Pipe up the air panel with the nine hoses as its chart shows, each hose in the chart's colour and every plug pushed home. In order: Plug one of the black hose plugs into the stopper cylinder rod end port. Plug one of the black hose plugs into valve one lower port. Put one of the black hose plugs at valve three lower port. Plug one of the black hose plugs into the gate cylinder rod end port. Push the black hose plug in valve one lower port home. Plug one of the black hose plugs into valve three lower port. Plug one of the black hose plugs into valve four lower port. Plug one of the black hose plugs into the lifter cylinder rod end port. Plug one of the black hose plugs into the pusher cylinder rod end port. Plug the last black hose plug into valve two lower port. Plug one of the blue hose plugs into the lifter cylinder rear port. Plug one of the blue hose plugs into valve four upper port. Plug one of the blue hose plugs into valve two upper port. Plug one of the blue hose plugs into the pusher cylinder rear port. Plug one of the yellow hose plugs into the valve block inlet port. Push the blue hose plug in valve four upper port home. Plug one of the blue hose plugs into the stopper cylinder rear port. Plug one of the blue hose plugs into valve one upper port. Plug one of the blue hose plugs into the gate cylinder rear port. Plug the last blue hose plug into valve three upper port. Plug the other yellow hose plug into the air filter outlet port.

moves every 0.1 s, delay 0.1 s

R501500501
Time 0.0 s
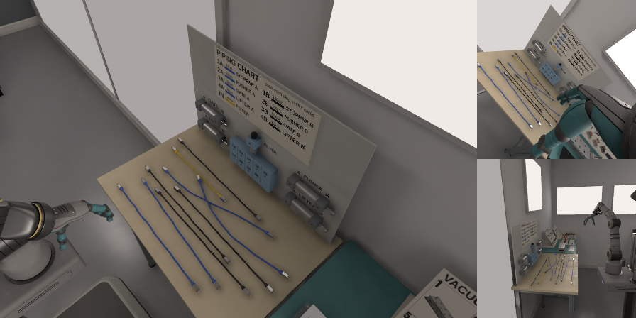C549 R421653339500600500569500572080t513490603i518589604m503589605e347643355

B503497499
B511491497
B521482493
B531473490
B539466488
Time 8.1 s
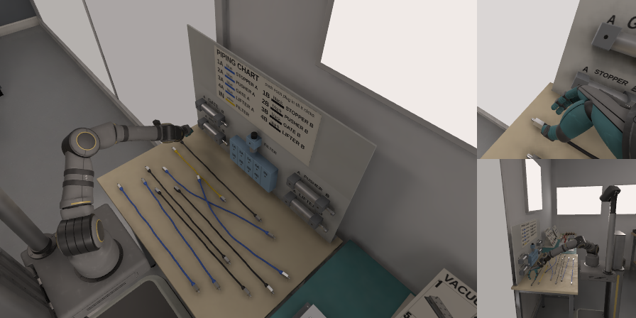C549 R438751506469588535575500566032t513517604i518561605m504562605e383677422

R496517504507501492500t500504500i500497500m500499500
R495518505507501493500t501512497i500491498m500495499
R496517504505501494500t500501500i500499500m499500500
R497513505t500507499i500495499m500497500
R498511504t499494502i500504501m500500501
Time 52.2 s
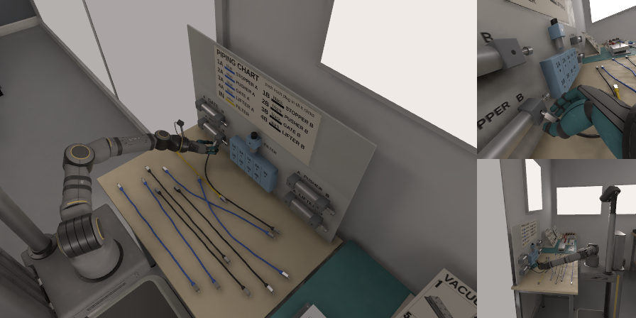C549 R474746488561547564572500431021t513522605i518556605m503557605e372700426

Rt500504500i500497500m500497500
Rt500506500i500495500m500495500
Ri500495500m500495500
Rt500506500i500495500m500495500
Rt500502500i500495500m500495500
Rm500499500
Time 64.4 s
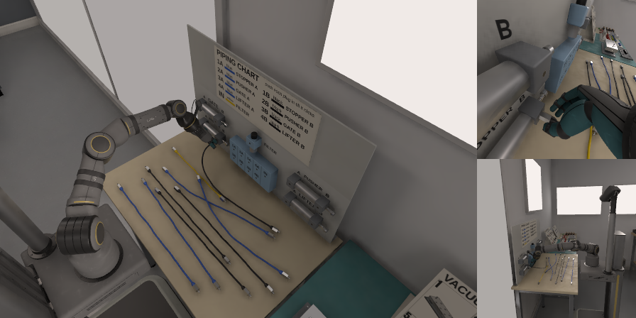C549 R473739488526585546564521426021t512522605i518556606m503556605e392686426

R495495496499501485500
R496496497499501488500
R497497497499500491500
hold
R500499499500500497500
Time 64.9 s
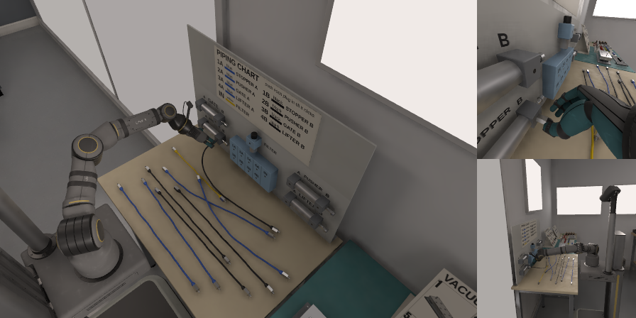C549 R471737487541579545566508425021t512522605i518556606m503556605e382689427

hold
hold
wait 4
R501500498
hold
hold
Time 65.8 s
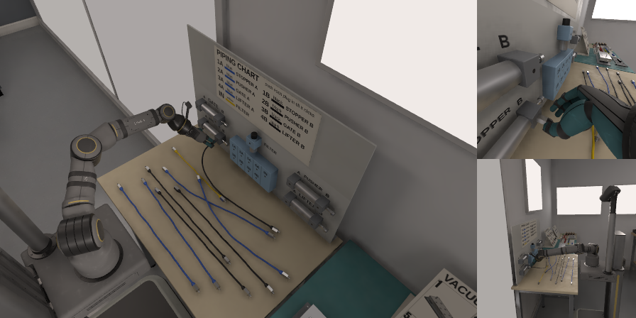C549 R471737487543578545566507425021t512522605i518556606m503556605e381690427

hold
R498498497499499500500
R495496494498497500500t500499500i500501500m500501500
R490491490496494500500
R485488485494491499500t500498500i500502500m500502500
R482485479492488499500
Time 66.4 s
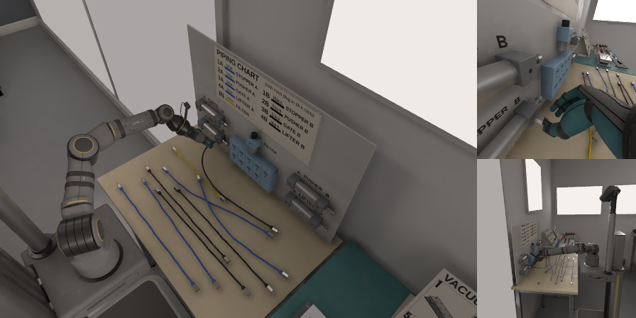C549 R470736486542579545568505427022t512522605i518557606m503557605e378688426

R481484474491486499500
R486484469489484499500e475468477
R492487466489483498500
R498490463488482498500
R501492461487481498500
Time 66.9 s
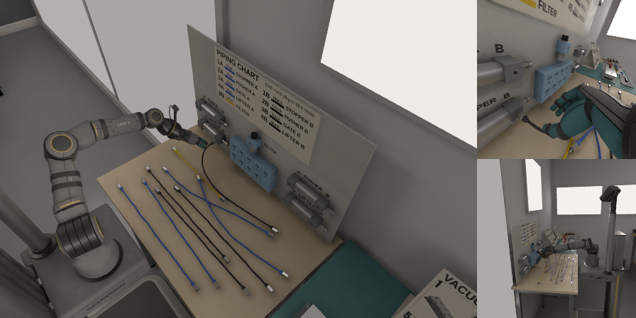C549 R463730475535584542581496441025t512520605i518558606m503558606e368677418

R504492459487481498500
R505493459487480499500
R506493459487480499500
R505493460487480498500
R505493460487481498500
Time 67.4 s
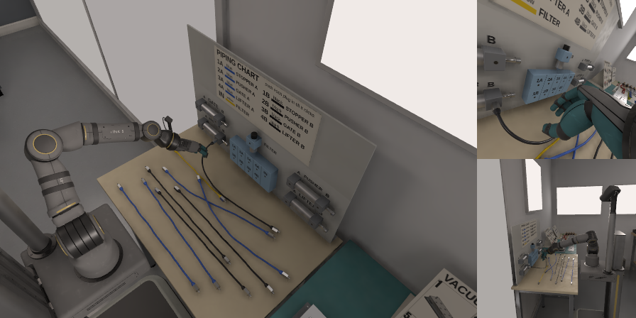C549 R464727460527590535593485467025t512520605i518558606m503558606e366664407

R505493461487481498500
R505493461487481498500
R505493460487480498500
R505493460487481498500
R505493461487481499500
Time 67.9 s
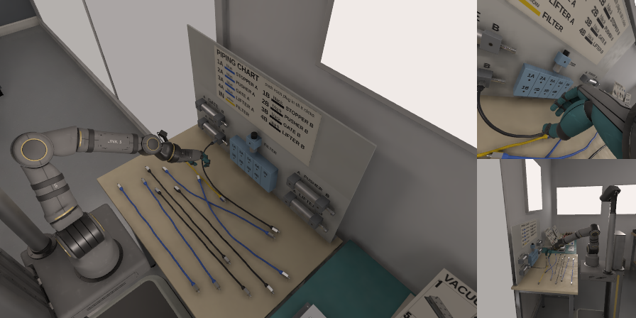C549 R466724442522595524598478500025t512520605i518558606m503558606e370651391

R505493461487481499500
R505493461487480499500
R507495462487481498500
R512498464487481498500
R521503468488482498500
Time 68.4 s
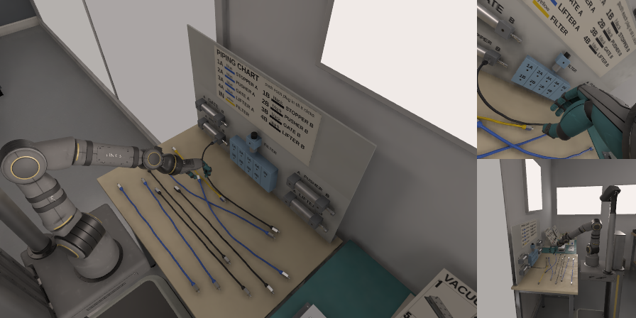C549 R468721428519597514594478527025t512520605i518558606m503558606e375644377

R530508472488483499500
R533511478490486499500
R532512483492490499500
R529511487494492499500
R527510489495493499500
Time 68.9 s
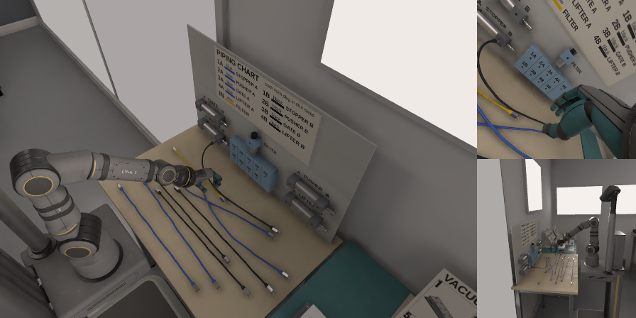C549 R478723418519598504584481550025t512520605i518558606m503558606e390641367

R525510490495493499500
R525509491496494499500e522503507
R524508491496494500500e520505507
R523509492497493500500
R523507494498492499500
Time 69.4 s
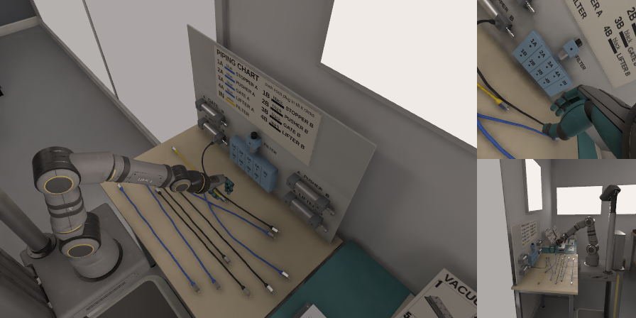C549 R488727414520598498580485557025t512520605i518558606m503558606e400642369

R528509493497491498500e524506507
R537513490495490498500
R546517487492487498500
R554520484491486498500
R556522483490485498500
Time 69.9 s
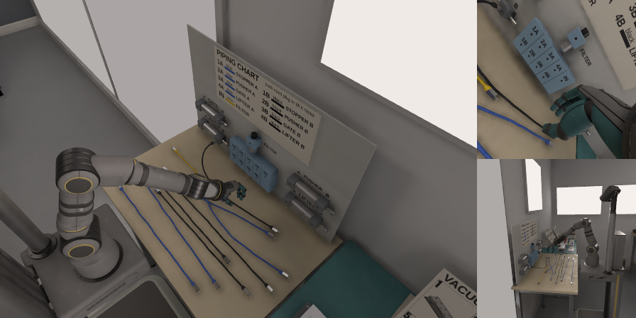C549 R500732410522597495572488568025t512520605i518558606m503558606e411645372

R555523484491486498500
R552524485492488498500
R547526488494490499500
R542528489496493499500
R534527492
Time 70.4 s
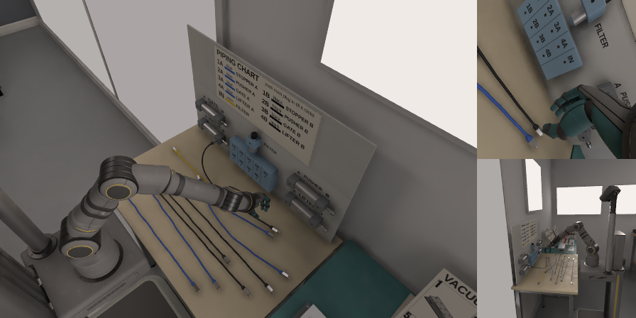C549 R521741404525596487558495581025t512520605i518558606m503558606e431656374

R526524494
R518518497
R512512498
hold
hold
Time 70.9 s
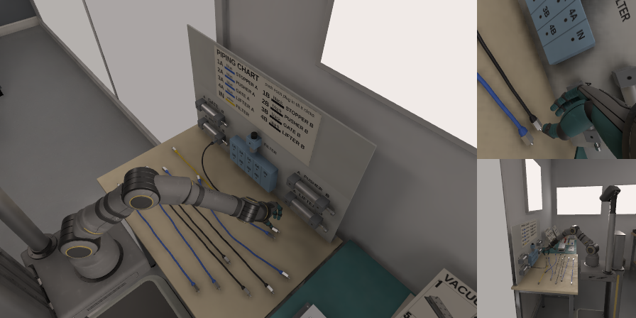C549 R532750402526596487555497583025t512520605i518558606m503558606e441666374

R501501500
hold
hold
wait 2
R500499500499500500500
R499499501
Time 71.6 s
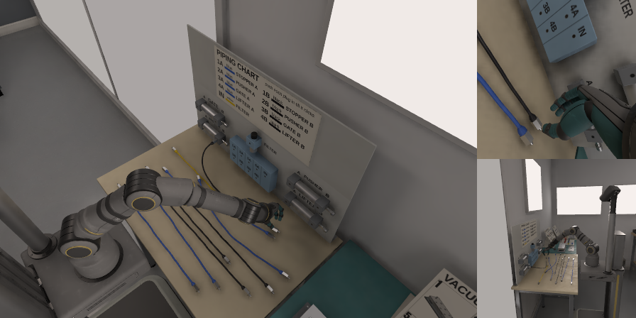C549 R533751402526596486555497583025t512520605i518558606m503558606e441667374

hold
hold
hold
R500503500
R500507500501501500500t501502500i500498500m500499500
R501514499m500498500
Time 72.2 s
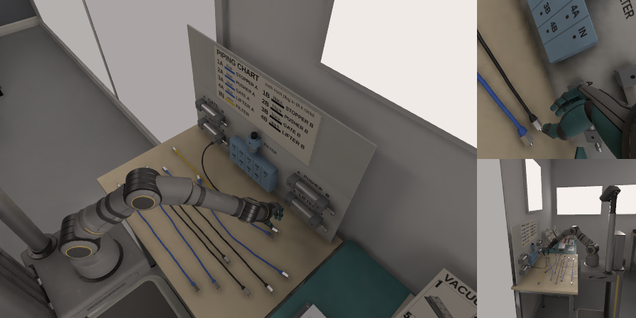C549 R532751402526595486555497583025t512520605i518558606m503558606e441667375

R501518499501502500500m500499500
R501518499t500501500m500499500
R501516500
R500514500
R500512500
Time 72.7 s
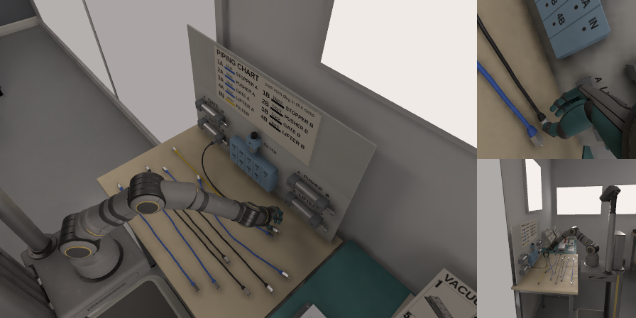C549 R533757402526596486557496582022t513522605i518556606m503557605e444669373

R500509500
R500506499
R500504500
hold
hold
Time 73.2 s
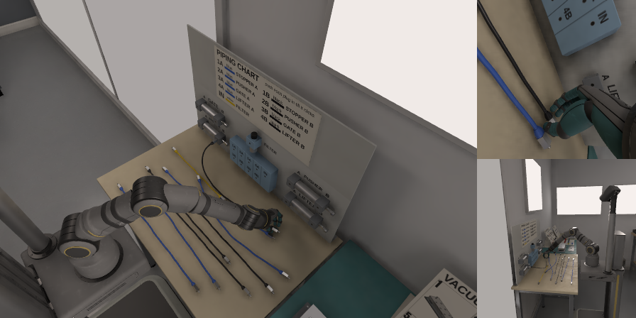C549 R533761402526596486557496582021t513522605i518556606m503557605e445671372

Rt500503500i500496500m500497500
Rt500505500i500494500m500494500
Rt500505500
Rt500505500i500493500m500494500
Rt500505500i500493500m500494500
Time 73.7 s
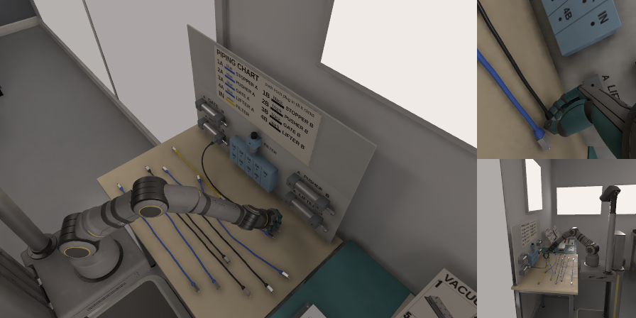C549 R533761402526596487557496582013t513526605i518552606m503552606e445671372

Rt500500499i500492499m500499499
Ri500490499
Rt500507498i499494498m501497499
Rt501514497i499493497m501495499
Rt502517495i499492496m500494498
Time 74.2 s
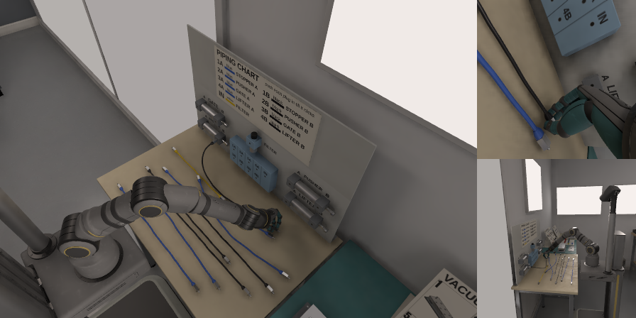C549 R533761402526596487557496582010t512526605i518548607m503549605e445671372

Rt502519494i499489495m500494497
R500500499t503526489i499483492m500491495
R500499499t503528487i499481491m501490495
R500497500
R500494500t503525489i498484493m501491496
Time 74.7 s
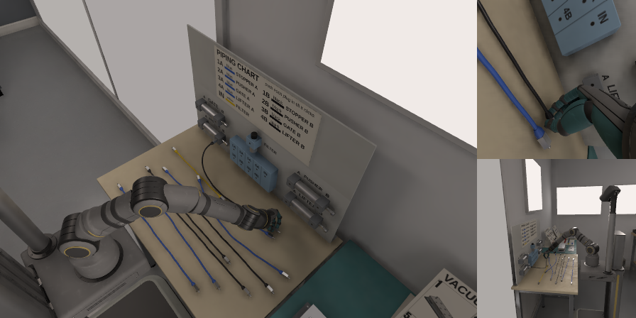C549 R533761402526596486557496582007t513528605i518548606m503549605e445671372

R499491501t502520493i500487495m500493498
R498489501
R496485502t502521492m500492497
R494483504
R491481505
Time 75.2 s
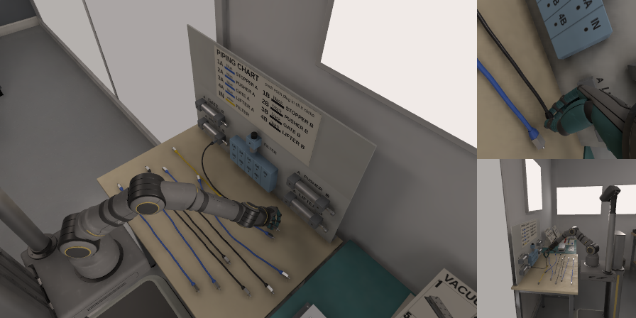C549 R532757402526596486557496582008t513528605i518548606m503549606e444669373

R490480506
R491483506
R493488504
R496493502
hold
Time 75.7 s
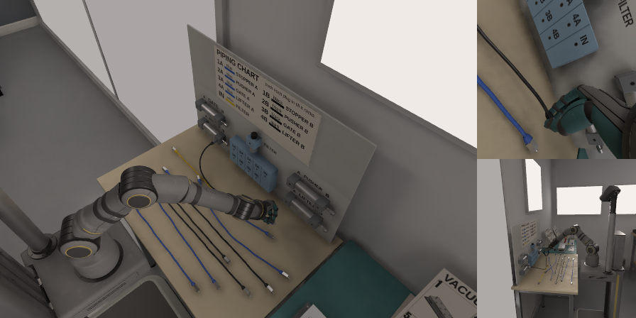C549 R528750404526596486557496582008t513528605i518548606m503549606e439664374

hold
hold
hold
R498497502499498500500
R494494504498496500500
R489489508496492500500
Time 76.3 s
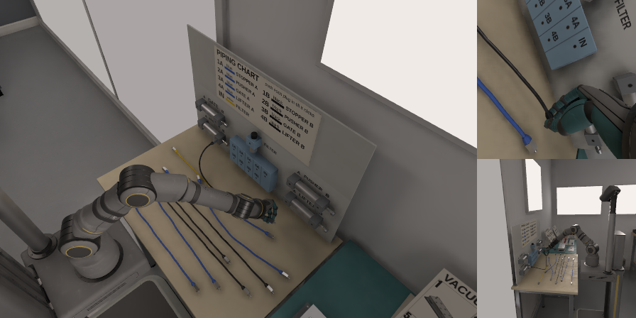C549 R528749405526596486556497583008t513528605i518548606m503549606e438663374

R484484512495488500500
R479479516493484501500
R476475518492481501500
R473473520491480501500
R472473521491479501500t502523490i499485494m501491495
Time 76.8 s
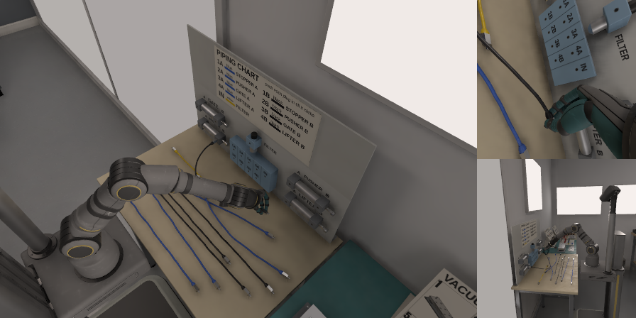C549 R521742410529594484539504592008t513528605i518548606m503549606e433659376

R471477524491478501500t502526489i499484493m501490495
R471482527491478501500t503528487i499482492m501489494
R471489530491478500500t502525489i499484493m500490495
R472493532491479500500t502522491i499486495m500491496
R472496533491479500500t501520492i501487495m500493496
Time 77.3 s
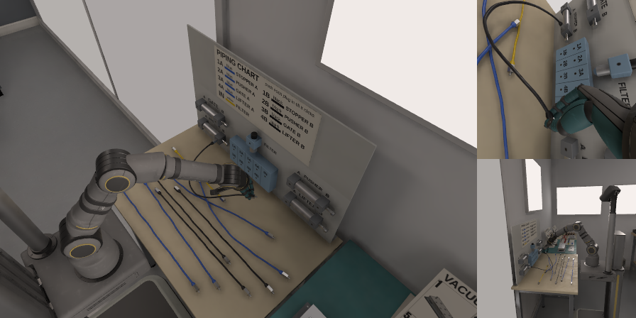C549 R508734421535592481508517598007t513528605i519548606m504548605e425654380

R473497533491479501500t501521492i498488495m500492496
R473498534491478501500
R473498535491478501500
R473498536491478501500
R472499536491478500500
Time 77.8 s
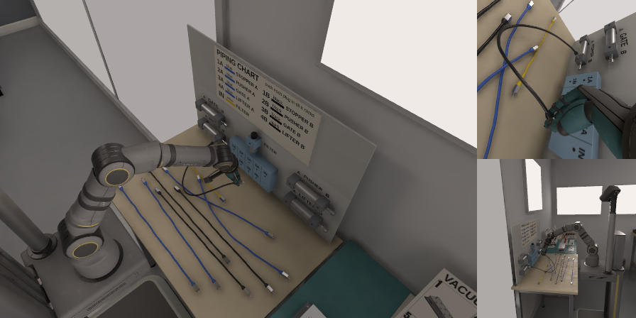C549 R497733435540590481478530593008t513528605i518548606m503548605e423654384

R473500535491479500500
R475503535491479500500
R479508534492480501500
R483514534492481501500
R487519534492482500500
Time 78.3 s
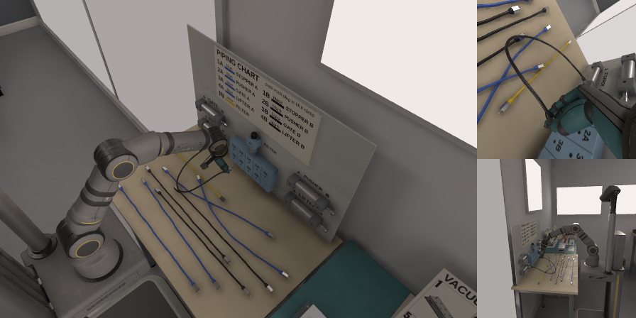C549 R488735448545588482455539580008t513528605i518548606m503548605e423656390

R490522534493482500500t502522491i498487495
R493522532494484500500t502525490i498486494m501491496
R497520529495486500500t503527488i498484493m501490495
R501516524496490500500t503528487i499482492
R505512518
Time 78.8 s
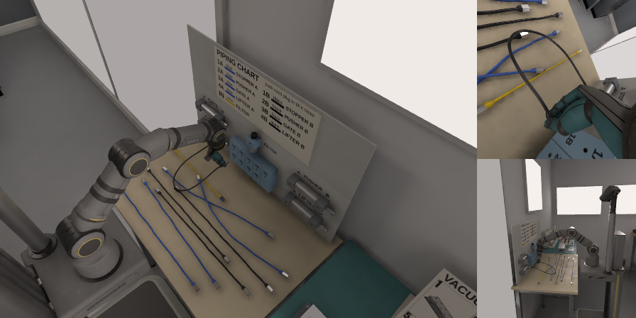C549 R485743462549586485438546563007t514528605i516548606m504547605e428668401

R508508513499497500500t502528487
R509505510i496484493m500489495
R508503507t502525489i494488494m500490495
R507502505t502520492i495491496m500491496
Rt502521492i497489496
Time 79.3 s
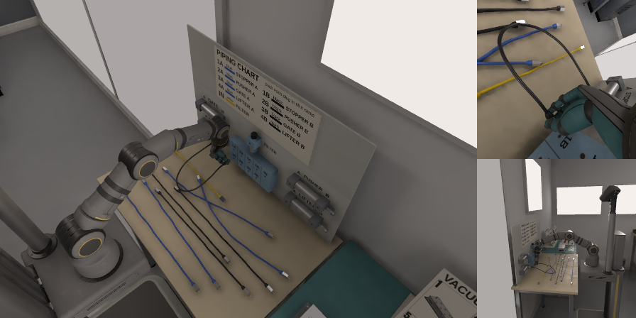C549 R487746466549586485436547561007t513528605i519548606m503548605e430673404

Rt502520492
Ri498487495
hold
hold
hold
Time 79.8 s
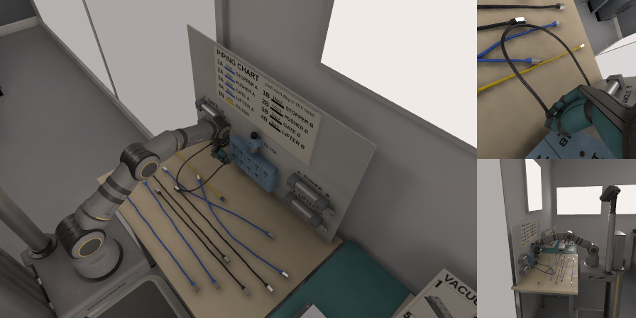C549 R488746467549586485436547561007t513529604i517549606m503548605e431675405

R501499500501501499500
R501499500501502498500
R502499500502503497500
R502499500503504497500
R503499500503505497500
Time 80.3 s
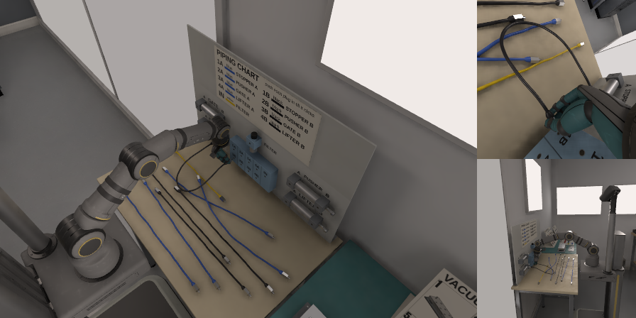C549 R489746467551585485439548564007t513529604i517549606m503548605e430674404

R503498500503504497500
R503499501
R503499502
hold
R502499501
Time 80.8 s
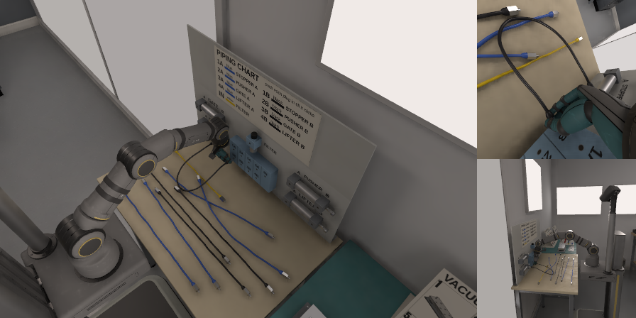C549 R490746467553584486443547567007t513529604i517549606m503548605e430673404

hold
hold
hold
R501500500t501521491i500485494m501491495
R501501500t501523491
R501501501
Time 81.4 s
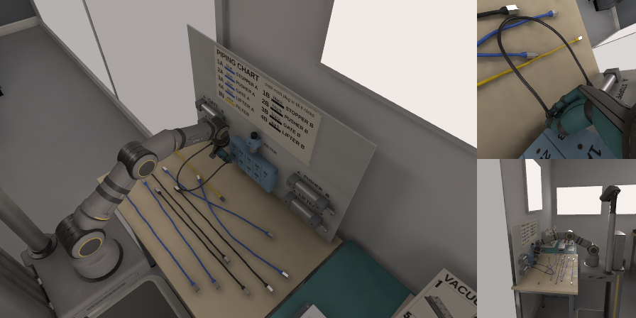C549 R490746468553584486443547567007t513528604i519548606m503548605e430673404

R501501501m501490495
R502500502
R503500502
hold
Rt502527488i497484493m501489495
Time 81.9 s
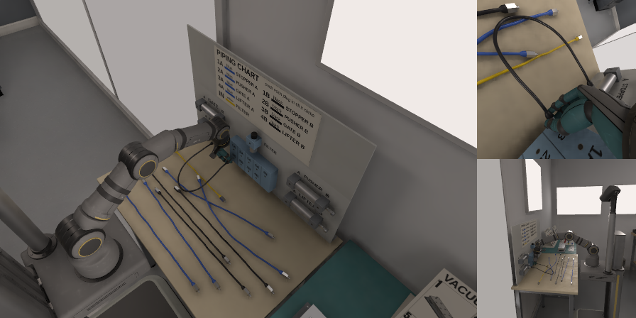C549 R490746468553584486443547567007t513528605i520548606m503548605e430674405

R502500501t503530486i496482492m501488494
R502500501t503532483i495480490
Rt503533483i493482491m500488493
hold
Rt503531484i496480490
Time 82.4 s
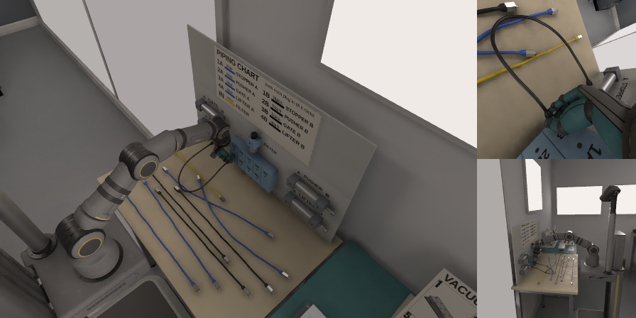C549 R491746468553584486443547567006t514528605i520547606m505548605e431675405

hold
hold
hold
R502499501
R503499502
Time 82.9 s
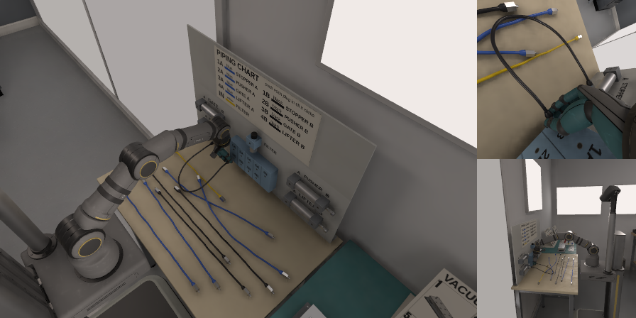C549 R491746468553584486443547567007t514528605i520547606m507548604e431675405

R504499502
R505500503
R505500503
R506499504
R506499504
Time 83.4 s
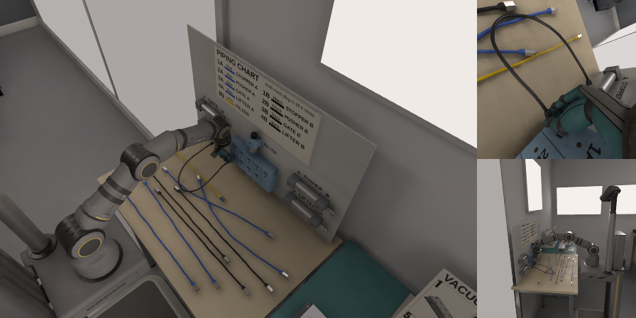C549 R491746469552584485443547567006t515529604i520548606m507548604e431676405

hold
R506499503
R506499503
hold
hold
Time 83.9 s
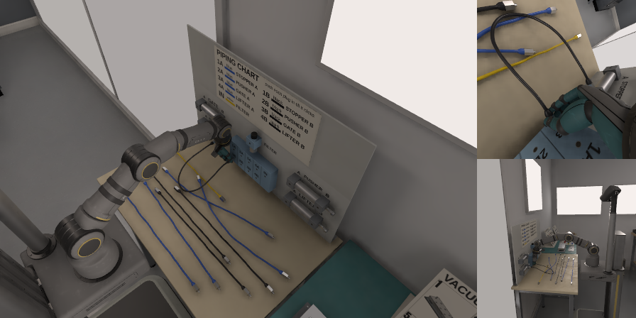C549 R491746469552584485442547567006t516529604i520548606m507548604e432677406

hold
R506499503t502533482i496477488m497486492
Rt502534481
R507499504m497485492
R507499504
R508499505i496475487m497488495
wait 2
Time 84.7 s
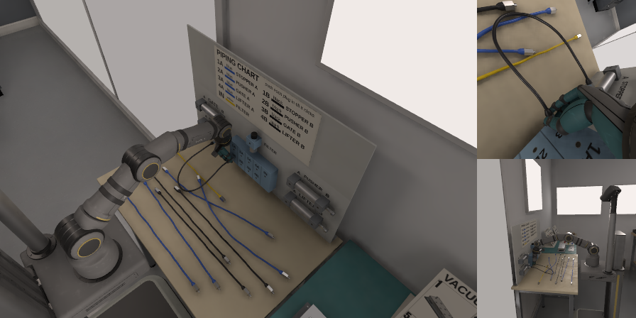C549 R491746470552584485442547566006t517530604i520549606m504548605e432679406

hold
hold
hold
R508499503
R508499502
R507499501
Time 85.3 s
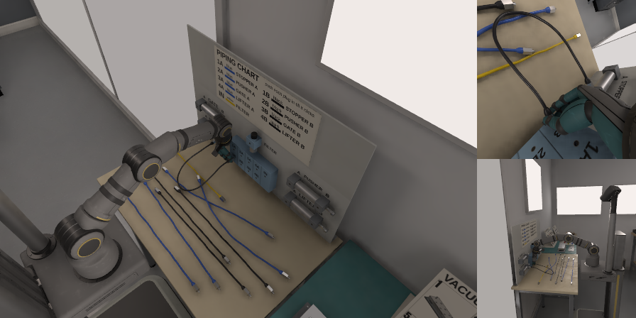C549 R492746470552584485442547566006t519529604i519549606m504547605e432679406

R507499500
R507498500
R508498499
hold
R508498498
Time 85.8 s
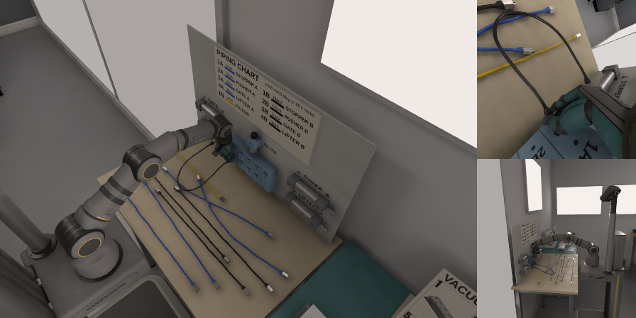C549 R492746470552584486442547566006t519530604i519550606m504548605e432678406

hold
Rt498533482m500487493
hold
hold
hold
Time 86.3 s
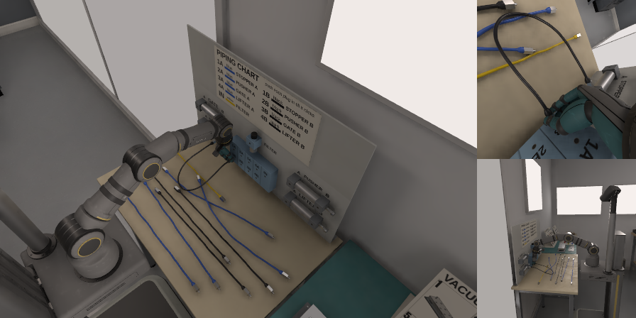C549 R492746470552584486442547566007t517530604i519550606m503549606e432678406

hold
R506499499
R505499499
R504499499
R503499499
R502499498
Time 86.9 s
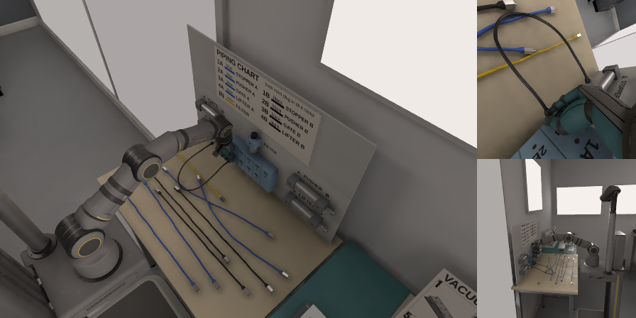C549 R492746469552584486442547566007t516530604i519550606m503549606e432678406

R501500498
hold
hold
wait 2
Rt501527487i498478490m502488494
Rt500520492i498483493m502491496
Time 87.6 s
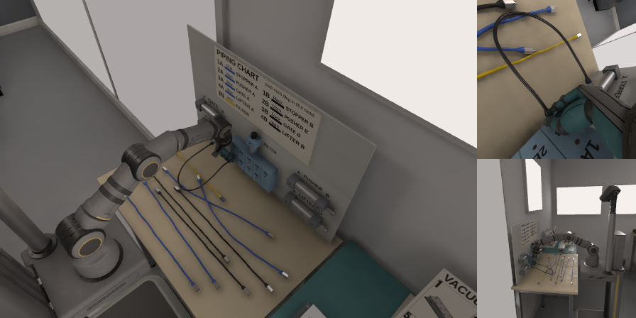C549 R492746469553584486442547567007t516530604i518550606m503549606e432677405

Rt500515494i499486494m501492496
R501499498t500512496i500488496m500493497
R500499498t500510497i500490496m500494497
R499499497t500510497i499492497
R498499496t500509498i499493498m500495498
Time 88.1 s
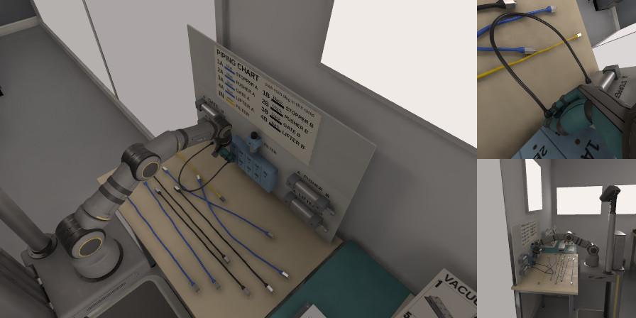C549 R492746469553584486443547567009t515527605i518549606m503549606e431676405

R497499496t501508498i500494498
R497499496i500495498m500496498
Rt502508498
Rt502507498i499496499
hold
